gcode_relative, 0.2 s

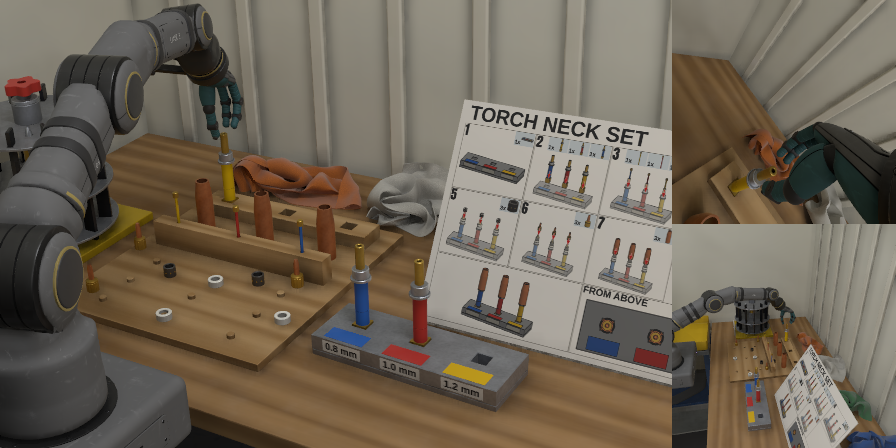R 685 213 161, 0 0 -100, 99 17 0, 34, tips 13 16 104, 18 63 106, 4 62 105. Base. Camera -610 -789 792, 76 47 -45, 51 -86 -5

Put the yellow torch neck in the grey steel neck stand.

G91 G1 X0.5 Y-0.2 Z-20.9 A0.0 B0.0 C0.0 S33.9
